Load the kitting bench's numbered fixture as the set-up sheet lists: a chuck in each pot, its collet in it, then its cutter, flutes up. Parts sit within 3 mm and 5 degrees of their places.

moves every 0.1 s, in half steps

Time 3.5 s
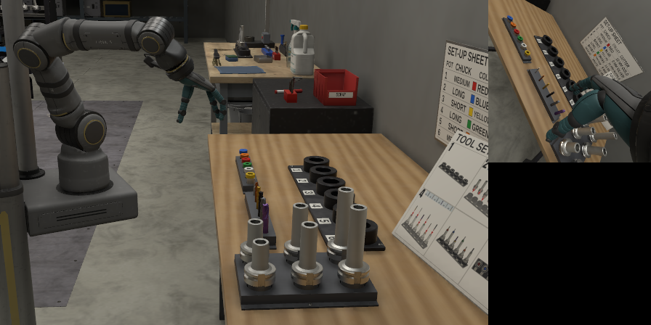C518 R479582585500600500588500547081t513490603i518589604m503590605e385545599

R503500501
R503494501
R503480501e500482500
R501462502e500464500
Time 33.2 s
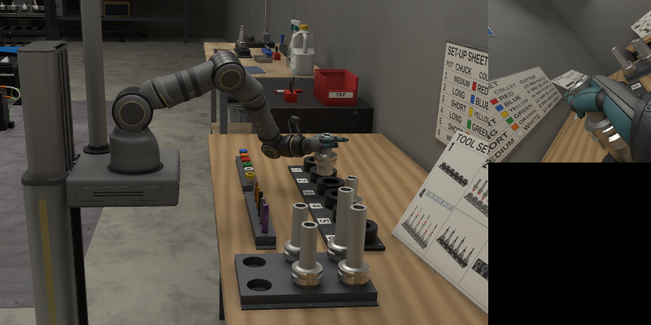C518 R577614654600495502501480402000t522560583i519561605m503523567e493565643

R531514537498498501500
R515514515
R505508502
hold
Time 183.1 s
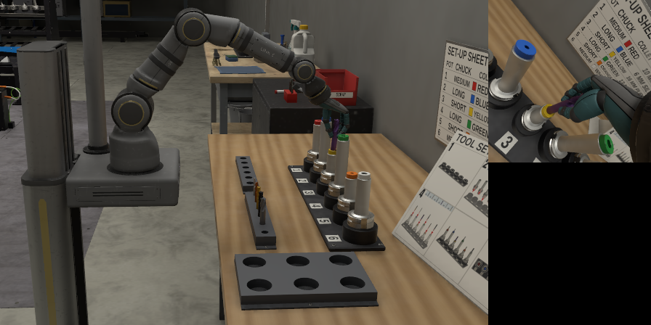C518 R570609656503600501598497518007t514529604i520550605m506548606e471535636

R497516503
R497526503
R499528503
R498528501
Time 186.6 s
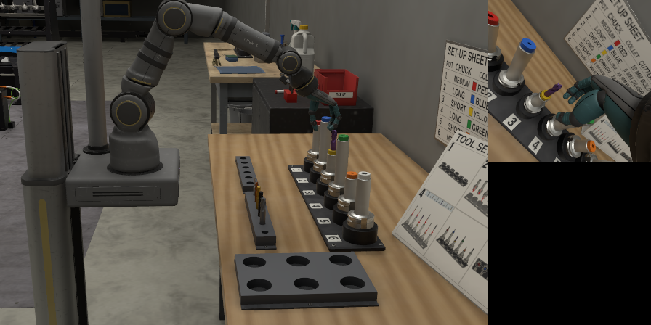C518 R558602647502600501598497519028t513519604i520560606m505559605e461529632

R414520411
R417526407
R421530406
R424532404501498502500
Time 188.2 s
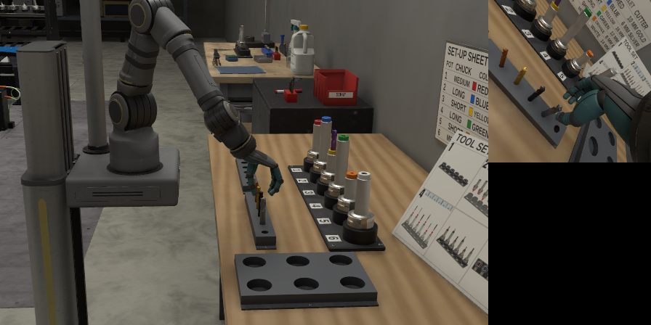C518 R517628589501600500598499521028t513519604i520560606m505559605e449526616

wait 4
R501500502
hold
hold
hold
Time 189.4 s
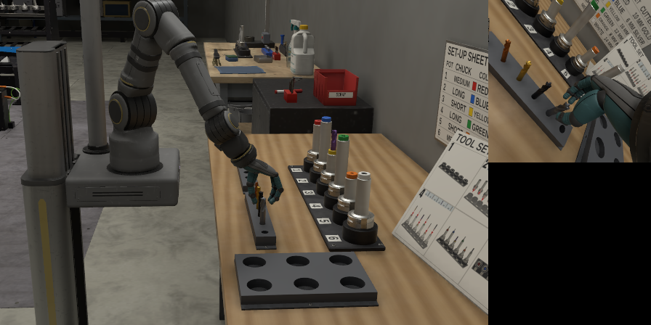C518 R517635589500600501598500522028t513519604i520560606m505559605e452528613

R500554500
R501546502
R502528499
hold
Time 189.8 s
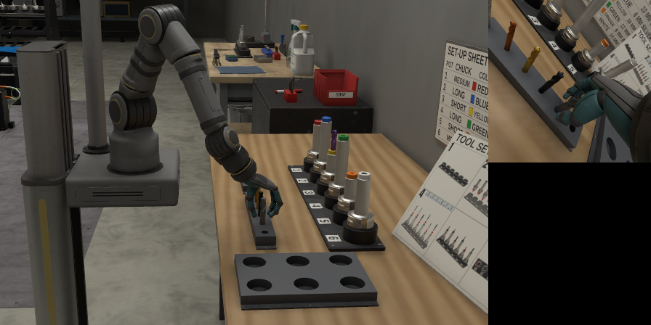C518 R517642589500600501598500522028t513519604i520560606m505559605e456532607

hold
hold
Rt500505500i500494500m500495500
hold
Rt500505500i500493500m500495500
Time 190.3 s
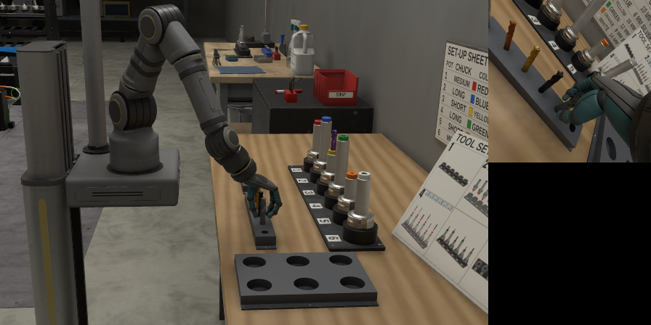C518 R517642589500600500598500522019t513523604i520555606m505555605e456532607

Rt500504500i500493500m500495500
Rt500504500i500493500m500495500
Rt500504500i500493499m500495500
Rt500504500i500493499m500495500
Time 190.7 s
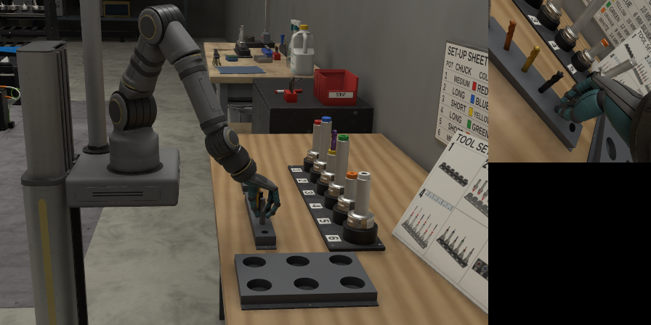C518 R517642589500600500598500522009t513527605i521547606m505549605e456532607

Rt499500500i499498499m500495500
Rt500501500i499498500m500499500
Rt501509497i498496498m500498498
Rt502515495i498493497m500495497
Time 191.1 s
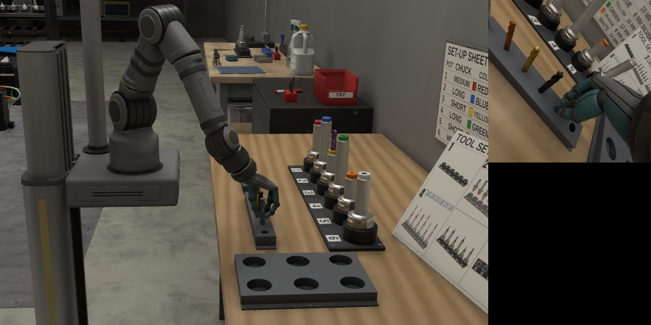C518 R517642589500600500598500522007t513527605i520546606m505548605e456532607

hold
hold
Rt501512496i499492497
hold
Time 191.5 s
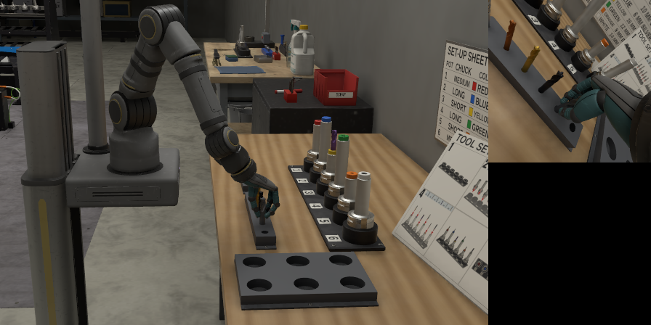C518 R517643589500600501598500522006t513528604i520547605m506548605e456532607

hold
R500482500
R500464500i497494498m499494497
R501448502
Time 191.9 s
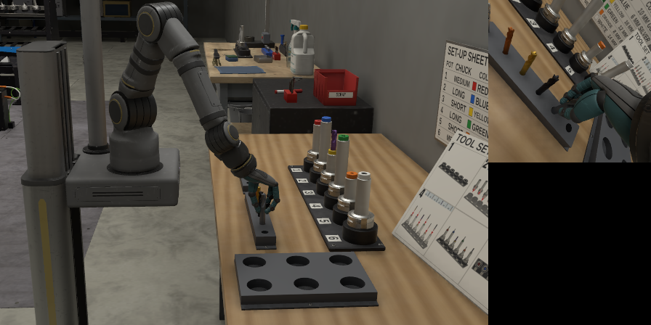C518 R517640589500600501598500522006t513529604i521545605m505548605e454530609

R503438501500502500500
R513422499500504500500t501513496i498493497
R524410494499506498500t502515495i498491497m500493497
R544404492499506498500t502516494i498491496m500492496
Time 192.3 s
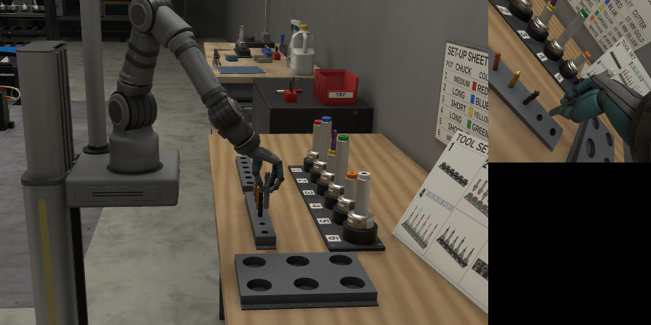C518 R520623589501600500598499519005t513529604i520546606m505548605e449526617

R564404488500508500500
R583408486500508500500t501516494
R593416484502508499500
R601428483501508497500
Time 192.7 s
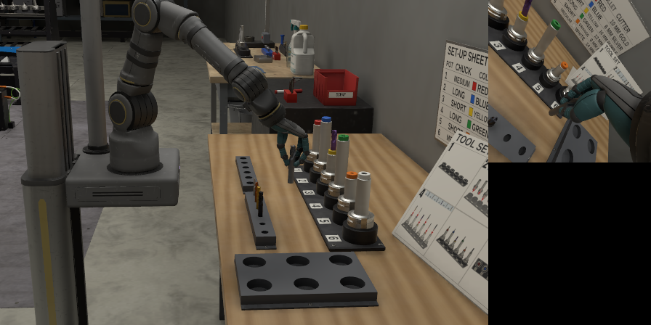C518 R536606586501600500599499514005t513529604i520546605m505548605e450526619

R606436483501508497500
R610444483499508498500
R614452482499508498500
R616464481499508498500
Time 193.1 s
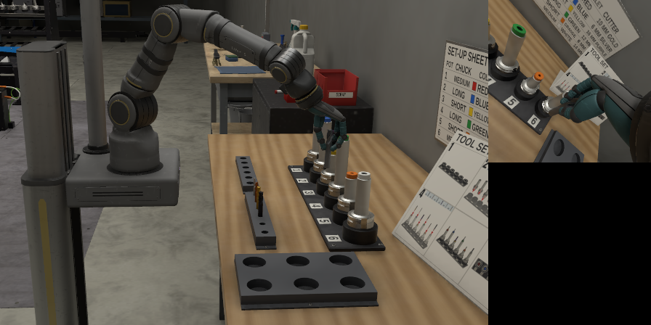C518 R557596583501600500600499509005t513529604i520546605m505548605e462532615

R613474480501506497500
R597486483500506496500
R575500488498506496500
R545512494
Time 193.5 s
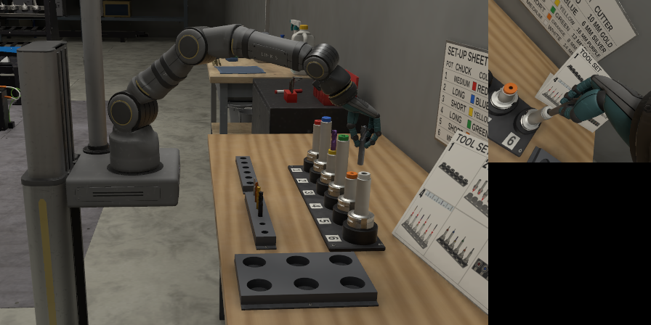C518 R574594580502600500600498506005t513529604i520546605m505548605e476544611

R523518497499504498500
R508512499
R502504499
hold
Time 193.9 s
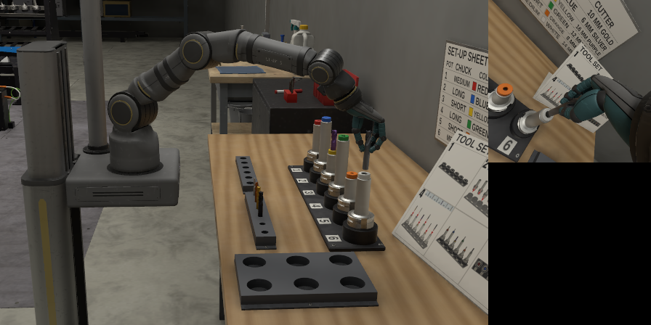C518 R576597580502600500600498504005t513529604i520546605m505548605e479547611

hold
hold
R500504500
R500510500
R498514501
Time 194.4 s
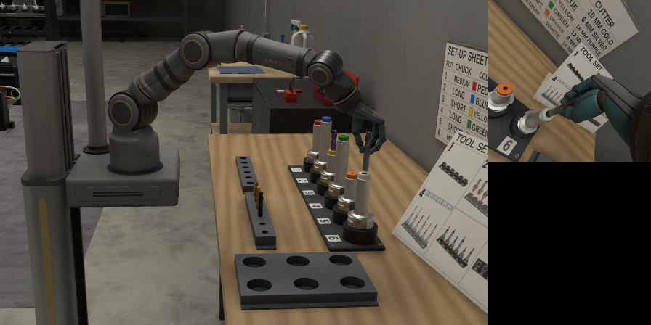C518 R576598580502600500600498504005t513529604i520546605m505548605e479547610

R498512501
R500510500t500515495
R500508500
R500506500
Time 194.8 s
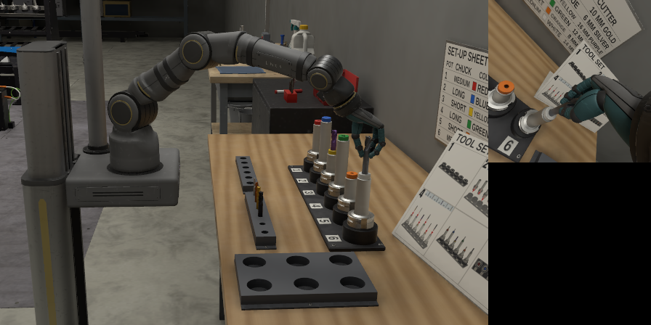C518 R576600580502600500600498504005t513529604i520546605m505548605e479547610

hold
hold
hold
R500508500
R500518500
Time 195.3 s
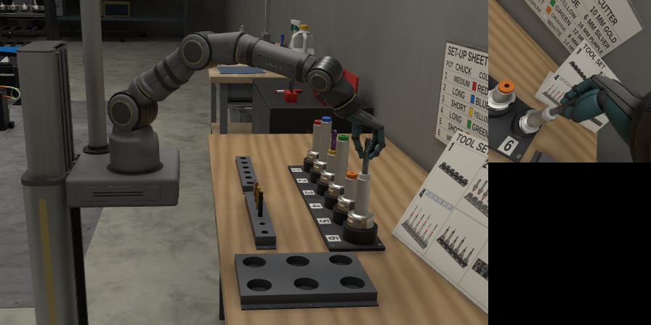C518 R576601580502600500600498504005t512529604i520546605m505548605e479547610

R500526500
R500526500t500516494i499492497
R500528500
R500526500
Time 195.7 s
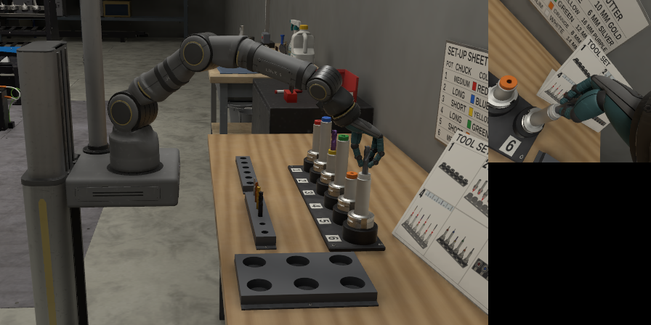C518 R576606580502600500600498504005t512529604i521545605m505548605e479548610

R500516500
Ri498494498m500491495
hold
R500500500
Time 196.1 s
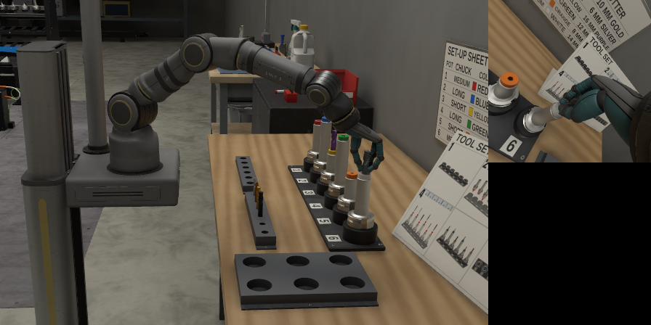C518 R576609580502600500600498504005t512529604i521544605m506548605e479548609

hold
Rt500508498i499497499m499495498
Rt500499500i500499500m500499500
Ri500501500m500501500
Rt500499500i500502500m500502500
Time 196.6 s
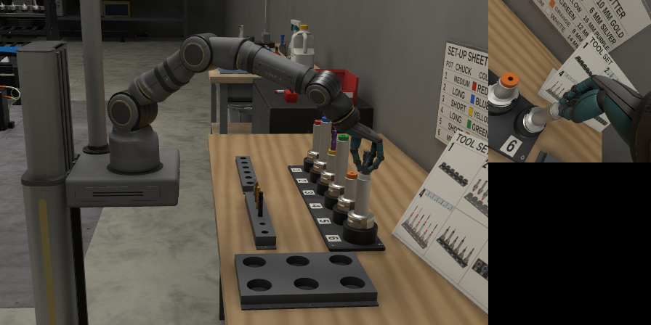C518 R576608580503600500600498504007t512527604i522545605m506549606e479548610

Rt500499500i500503500m500502500
Rt500498500i500503500m500503500
Rt500491500i500512500m500508500
R500500500t501492500
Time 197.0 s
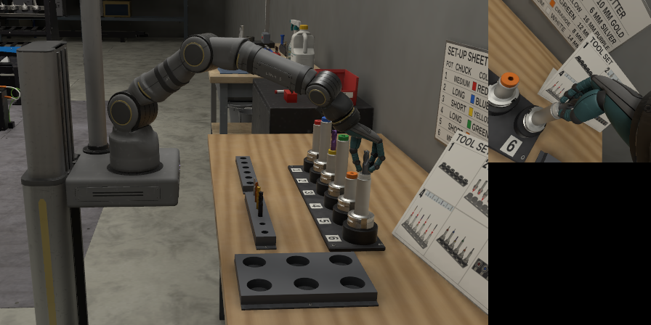C518 R576609580502600500600498504015t512524605i522550605m506554605e479548609

Rt501496500i499508500
hold
Ri499501500
hold
R500490500
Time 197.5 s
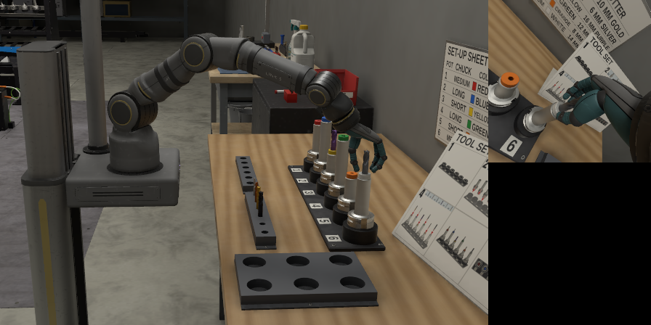C518 R576609580502600500600498504026t513520605i520558605m506559606e479548609

R500472500
R500452500
R500436500
R498438501
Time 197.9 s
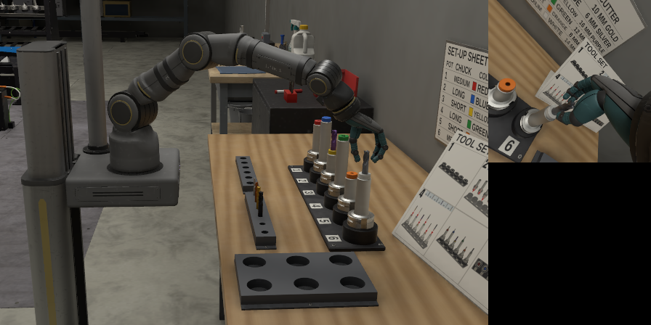C518 R576601580503600500600498504026t513520605i520558605m506559606e479547610

R496450502500498500500
R481466506500494500500
R457478516501492502500
R429486526501492502500
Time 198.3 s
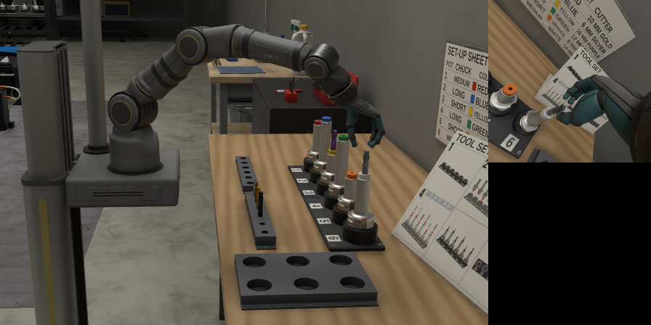C518 R572594581502600500600498507026t513520605i520558605m506559606e475542611

R406494534501490502500
R391504540501488502500
R385514542501488502500
R386522544501488502500
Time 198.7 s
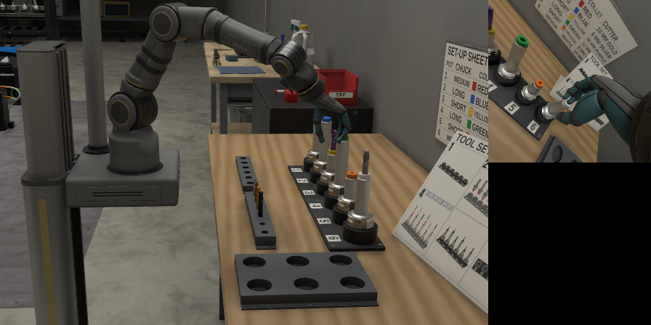C518 R553594588502600500599498514026t513520605i520558605m506559606e459530617

R390532543501488502500
R393544539499488503500
R396554538500490504500
R405568536502490504500
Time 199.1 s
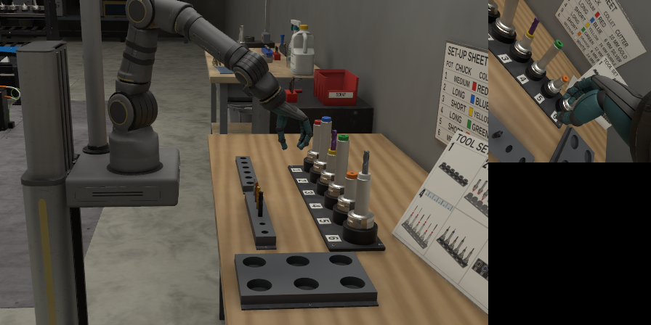C518 R532601596502600499598498521026t513520605i520558605m506559606e444524624

R416582532502488504500
R432594525501488502500
R452598516501488502500
R472588510501490502500
